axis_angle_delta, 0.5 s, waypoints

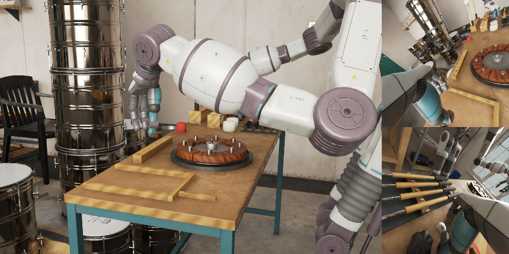R 534 -502 22, 10 6 -99, -53 85 0, 24, tips 24 27 133, 25 89 135, 9 54 93. L 571 386 165, 0 0 -100, -76 64 0, 57, tips 21 -19 153, 34 -96 155, 9 -97 155. Camera 103 1283 390, 34 -91 -22, -94 -35 1

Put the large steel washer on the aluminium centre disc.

right position: 0.2 0.1 -2.4; rotation: -0.28 0.36 -0.89 3.3; gripper: 2.4; thumb: 0.0 0.0 0.0; index: 0.0 0.0 0.0; middle: 0.0 0.0 0.0
left position: 0.0 0.0 0.0; gripper: 5.6; thumb: 0.0 0.1 0.0; index: 0.0 0.0 0.0; middle: 0.0 0.0 0.0
